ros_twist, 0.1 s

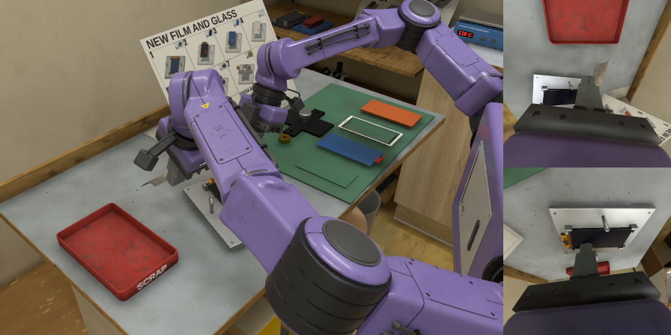R 550 -119 91, 21 39 -90, -88 47 -1, 0. L 618 60 154, 37 -22 -90, 78 -47 43, 0. Base. Camera 287 637 654, 25 -76 -59, -95 -31 0

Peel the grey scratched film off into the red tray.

right_twist: {linear: {x: -0.173, y: -0.176, z: -0.016}, angular: {x: -0.35, y: 0.04, z: 1.40}}
right_gripper: {position: 0.037}
left_twist: {linear: {x: 0.179, y: 0.171, z: -0.011}, angular: {x: -0.09, y: -0.13, z: 0.26}}
left_gripper: {position: 0.000}
cmd_vel: {linear: {x: 0.000, y: 0.000}, angular: {z: 0.00}}
